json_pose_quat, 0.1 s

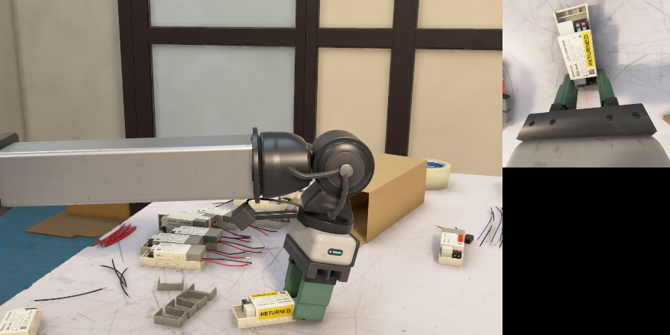R 829 -494 19, -22 6 -97, 25 97 0, 34. Camera 458 -1039 368, 46 85 -26, 88 -48 0
{"arm": {"position": [0.829, -0.494, 0.019], "rotation": [0.113, -0.123, -0.986, -0.015], "gripper": 0.034}}

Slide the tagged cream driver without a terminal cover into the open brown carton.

{"arm": {"position": [0.830, -0.494, 0.033], "rotation": [0.113, -0.128, -0.985, -0.016], "gripper": 0.020}}
